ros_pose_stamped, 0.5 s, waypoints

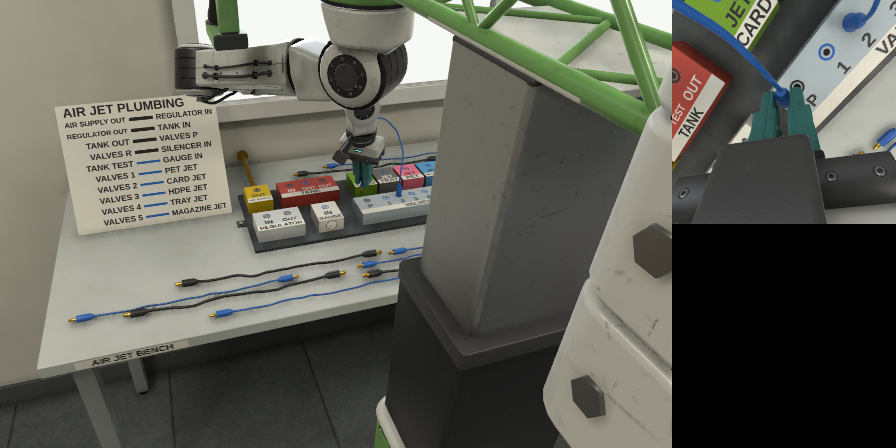R 612 -129 107, 18 -16 -97, -67 -74 0, 12. Base. Camera -425 304 755, 77 -27 -57, -32 -95 2
pose: {position: {x: 0.6120, y: -0.1287, z: 0.1066}, orientation: {x: 0.926, y: -0.359, z: 0.112, w: 0.041}}
gripper: {position: 0.0123}
base: {forward: 0.0000, left: 0.0000, turn_left: 0.000}

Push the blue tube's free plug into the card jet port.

pose: {position: {x: 0.7040, y: -0.1662, z: 0.0997}, orientation: {x: 0.890, y: -0.250, z: 0.366, w: 0.106}}
gripper: {position: 0.0000}
base: {forward: 0.0002, left: -0.0001, turn_left: 0.000}
